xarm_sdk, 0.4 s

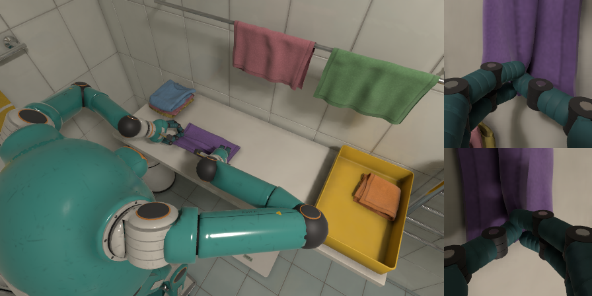R 432 -124 895, 66 27 -70, 72 3 69, 0, tips 0 -5 143, 12 1 144, -12 8 147. L 420 86 896, 69 -18 -70, -72 -3 -70, 0, tips 0 4 143, 12 -2 144, -12 -8 146. Base. Camera -9 -459 1667, 48 37 -79, 58 -81 -2
right.set_servo_cartesian([431.6, -123.8, 895.2, 135.5, -10.2, 102.5])
right.set_gripper_position(0)
right.move_thumb(0.0, -5.3, 143.0)
right.move_index(11.5, 1.1, 143.9)
right.move_middle(-11.5, 8.2, 146.6)
left.set_servo_cartesian([420.1, 85.9, 895.7, -135.3, -8.7, -95.8])
left.set_gripper_position(0)
left.move_thumb(0.0, 4.2, 143.1)
left.move_index(11.5, -2.2, 143.7)
left.move_middle(-11.5, -7.9, 146.0)
base.move(0.0, 0.0, 0.0)

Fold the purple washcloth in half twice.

right.set_servo_cartesian([428.2, -123.7, 892.7, 136.6, -10.6, 102.4])
right.move_thumb(0.0, 2.1, 139.3)
right.move_index(11.5, -1.2, 142.7)
right.move_middle(-11.5, -1.6, 142.4)
left.set_servo_cartesian([416.9, 87.0, 893.1, -135.8, -8.7, -95.7])
left.move_thumb(0.0, -3.0, 139.1)
left.move_index(11.5, 0.8, 142.1)
left.move_middle(-11.5, 0.6, 142.7)
base.move(0.0, -0.1, 0.0)
